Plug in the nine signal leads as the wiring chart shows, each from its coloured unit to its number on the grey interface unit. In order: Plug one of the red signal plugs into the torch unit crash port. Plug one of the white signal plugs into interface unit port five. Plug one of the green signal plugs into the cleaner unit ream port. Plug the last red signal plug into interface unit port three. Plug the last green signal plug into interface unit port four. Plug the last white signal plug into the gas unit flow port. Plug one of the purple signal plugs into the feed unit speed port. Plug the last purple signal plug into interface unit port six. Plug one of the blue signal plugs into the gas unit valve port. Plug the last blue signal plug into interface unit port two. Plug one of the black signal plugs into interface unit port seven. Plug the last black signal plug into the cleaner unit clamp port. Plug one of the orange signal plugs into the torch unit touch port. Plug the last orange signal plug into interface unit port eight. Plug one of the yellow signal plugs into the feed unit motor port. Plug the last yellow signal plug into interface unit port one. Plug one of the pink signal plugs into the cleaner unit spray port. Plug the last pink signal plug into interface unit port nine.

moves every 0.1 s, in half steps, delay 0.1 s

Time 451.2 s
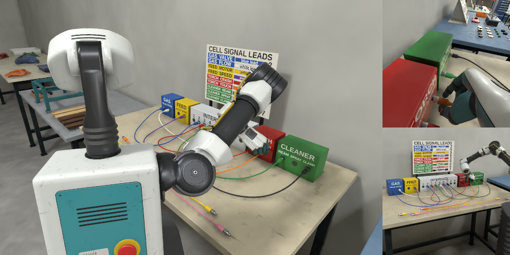C524 R571631482537586534567501426010t514530624i516565626m507545563r490543557l479540552e548543424

Rm499500506r500498505l500499503
Ri500499500m499500502r500500504l500500502
Rm500500502r500501504l500500502
Rt500504500i500496500m500500505r500500503l500500503
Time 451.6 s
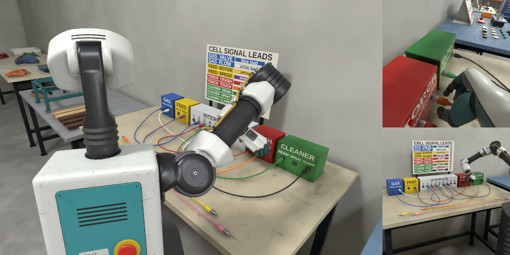C524 R571631482536586535568501427013t514528624i515567625m506544569r490541563l479539557e548543424

Ri500496500
Ri500496500
Rt500503500i500496500m500500501
Rt500503500i500496500
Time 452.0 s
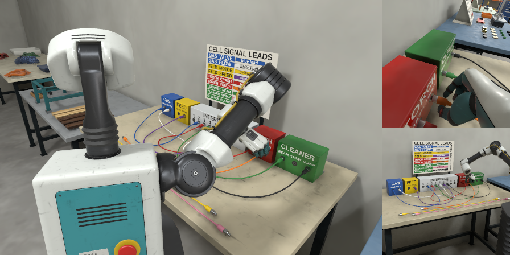C524 R571631482536586535568501427008t515531624i515563625m506544574r490540566l478539560e548543424

Ri500496500
Rt500498500i500495500
Rt501508498i501492497
Rt503525490i505476489m500500497r500500498l501500498
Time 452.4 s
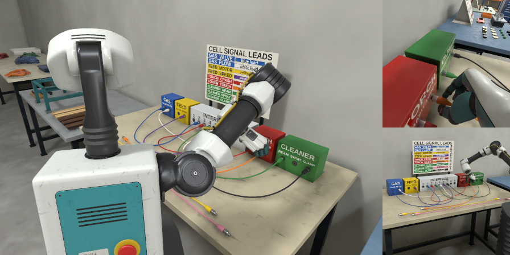C524 R571631482536586534568501427006t515531624i515560626m506544574r490540566l478539560e548543424

Rt506540479i508464478r500500497
R499496497t506542476i508462476m500500497l501501497
Rt506541477i509462476m500500497r500500497l501500497
Rm500500497r500500497
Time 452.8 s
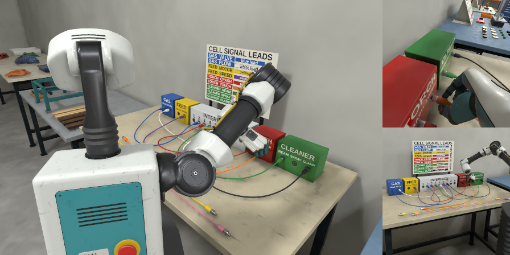C524 R571631482536587534568501427002t515535623i516558625m507544571r490540563l479540557e548543424

Ri509461475m500500497l500500498
Rm500500497r500500497l500500498
hold
R498496499500504500500t506538480i508463478m500500497r500501497l500501498
R494494504500512500500t505536481i507465479m500500497l500501498
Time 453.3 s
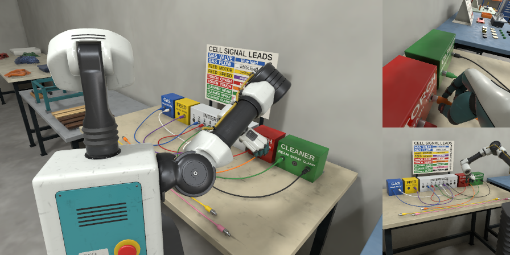C524 R571631482536587534568501427002t515535623i516558625m507544567r490540559l479539554e548543424

R496494505500514500500t505535482i507466480
R502496501t505534483i507467481m500501497r500501498l500501498
R507498498500500500500t505533484i506467482
R510500495501496498500i506468482r499501499l500501499
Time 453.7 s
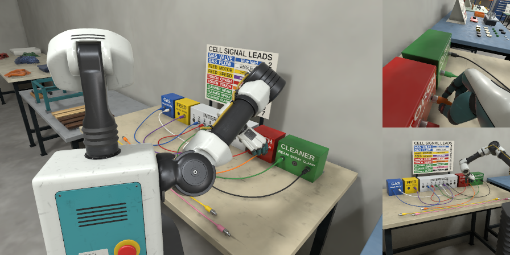C524 R571631482539587531562500422002t514535623i516558625m507545563r490542557l478541551e546543426

R508500501501500498500t506532485i506468483r499502499
R504500508502510501500
R502498513502518501500t508532485i506469483
R501496515501520498500
